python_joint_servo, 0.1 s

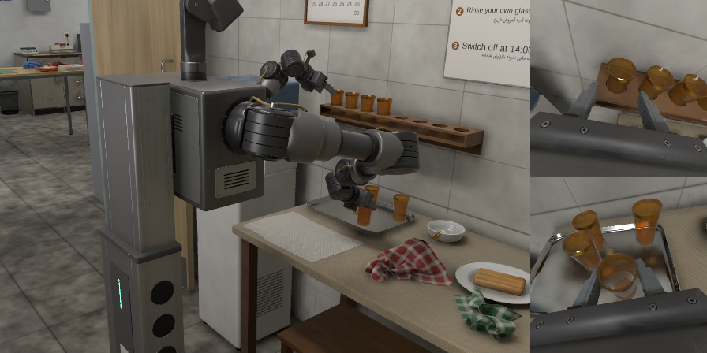R joints 79 16 -114 91 -19 -59 127, 673 -60 73, 83 13 -54, 16 -99 0, 52. L joints 64 6 4 77 -45 -82 40, 806 273 400, 85 -1 -53, -1 -100 0, 62. Torso joints 702. Base. Camera -636 -1086 689, 61 73 -31, 77 -64 2
right.servo_j([1.372, 0.281, -1.995, 1.587, -0.336, -1.030, 2.214])
right.gripper.move(0.052)
left.servo_j([1.124, 0.103, 0.073, 1.350, -0.791, -1.424, 0.695])
left.gripper.move(0.062)
torso.move(0.702)
base.move(0.000, 0.000, 0.000)

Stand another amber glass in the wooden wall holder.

right.servo_j([1.375, 0.287, -1.981, 1.596, -0.353, -1.034, 2.216])
right.gripper.move(0.050)
left.servo_j([1.124, 0.102, 0.074, 1.351, -0.792, -1.425, 0.695])
